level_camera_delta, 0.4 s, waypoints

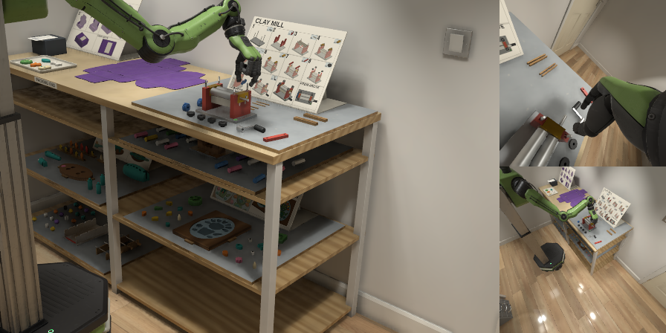R 3 497 1925, -15 99 -2, 79 11 -60, 19, tips 15 23 124, 15 70 125, 6 43 74, -10 41 66. Base. Camera 652, 1 38 92, 100 -3 0

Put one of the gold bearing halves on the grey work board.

R501500498500500500499t500500500i500500500m500500500r500500500 B493500540
